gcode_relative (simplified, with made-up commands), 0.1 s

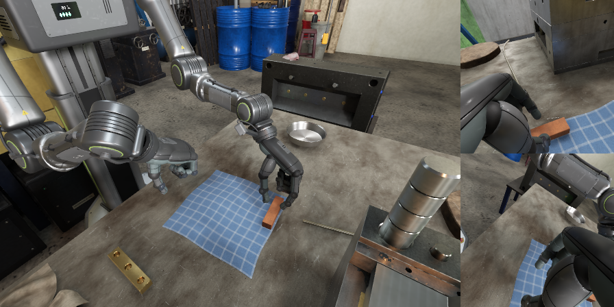R 579 -147 110, -7 0 -100, 4 100 0, 31, tips 18 22 148, 18 89 149, 7 52 88, -12 48 79, -25 46 71. L 804 -17 50, 4 -40 -92, -99 -11 0, 15, tips 19 -33 147, 19 -79 148, 7 -52 87, -12 -48 77, -25 -47 70. Camera 951 -414 515, -47 65 -60, 82 57 -2

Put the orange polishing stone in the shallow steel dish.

T1 G91 G1 X0.0 Y0.0 Z0.0 A0.0 B0.0 C0.0 S31.0
T2 G91 G1 X0.5 Y-0.3 Z-6.7 A0.0 B0.0 C0.0 S20.6
T2 M100 (thumb) -0.6 2.2 0.0
